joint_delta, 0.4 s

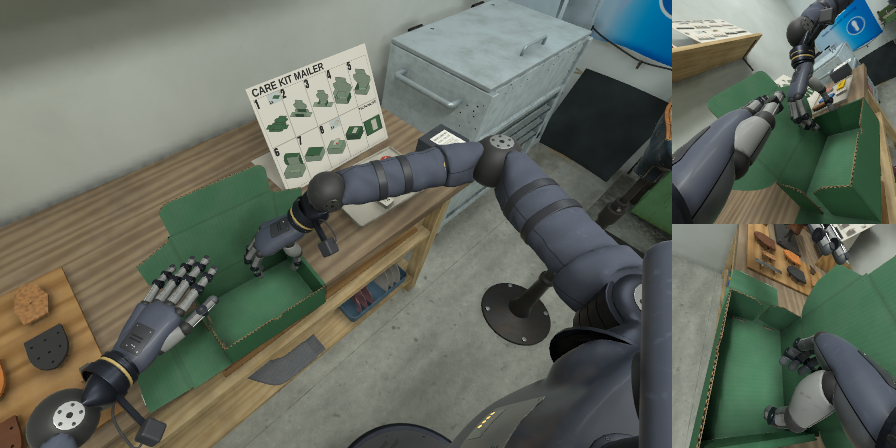R joints 87 34 -95 94 86 -46 2, 566 -31 926, 0 2 -100, 51 86 2, 56, tips 14 11 124, 21 82 125, 4 83 125, -12 83 122, -28 85 109. L joints 46 57 -49 99 124 -40 -58, 553 154 972, 23 -54 -81, -33 74 -59, 30, tips 56 -104 74, 27 -144 97, 4 -154 102, -17 -145 97, -40 -122 85. Torso joints 670. Base. Camera 205 178 1578, 44 -46 -78, -69 -72 4

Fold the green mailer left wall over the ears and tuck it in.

R463456470483343531696501t500499500i500500500m500500500r500500500l500500500 L502500498500497500503499t500500500i500500499l500500500 B500500500
